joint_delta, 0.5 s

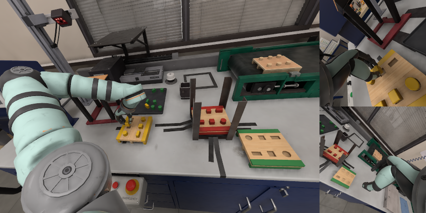R joints 117 52 -46 93 131 -120 81, 492 -56 423, 0 0 -100, 86 50 0, 26, tips 13 13 104, 13 66 105, 5 36 62. L joints 90 115 -101 128 -143 118 -62, 294 515 69, 0 0 -100, 58 -82 0, 14, tips 13 -25 104, 20 -52 105, 6 -53 105. Torso joints 175. Base. Head 46 33. Camera 167 65 499, 46 60 -65, 70 -70 -15

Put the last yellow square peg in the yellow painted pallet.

R500500500500500500500501t500499500i500501500m499500500 L484483485488512465538486t501488497i499506498m500505498 B500500500 E499500
